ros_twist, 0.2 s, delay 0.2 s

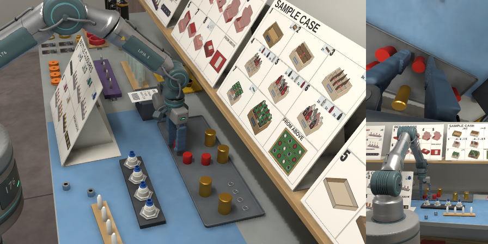R 651 200 29, -1 -1 -100, -50 87 0, 38. Base. Camera 713 -993 881, -2 84 -54, 100 4 2

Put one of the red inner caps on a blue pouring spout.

twist: {linear: {x: 0.000, y: 0.000, z: 0.000}, angular: {x: 0.00, y: 0.00, z: 0.00}}
gripper: {position: 0.000}
cmd_vel: {linear: {x: 0.000, y: 0.000}, angular: {z: 0.00}}
